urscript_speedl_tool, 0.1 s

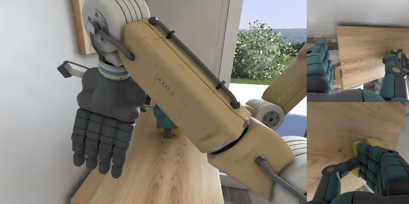R 66 406 700, 2 81 59, 14 -58 80, 0, tips 0 -8 175, 43 13 183, 14 13 183, -14 13 183, -43 13 183. L -97 229 387, -17 90 39, 23 -35 91, 156, tips 0 97 180, 43 -93 183, 14 -93 183, -14 -93 183, -43 -93 183. Camera 1423, 0 38 93, 100 0 0

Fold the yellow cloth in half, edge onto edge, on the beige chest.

speedl(in_tool([0.000, -0.078, 0.040, 0.36, -0.15, -0.08]), a=5) # right
rq_move(255) # right
set_thumb([0.000, 0.000, 0.000]) # right
set_index([0.000, 0.000, 0.000]) # right
set_middle([0.000, 0.000, 0.000]) # right
set_ring([0.000, 0.000, 0.000]) # right
set_little([0.000, 0.000, 0.000]) # right
speedl(in_tool([0.000, 0.000, 0.000, 0.00, 0.00, 0.00]), a=5) # left
rq_move(0) # left
set_thumb([0.000, 0.000, 0.000]) # left
set_index([0.000, 0.000, 0.000]) # left
set_middle([0.000, 0.000, 0.000]) # left
set_ring([0.000, 0.000, 0.000]) # left
set_little([0.000, 0.000, 0.000]) # left
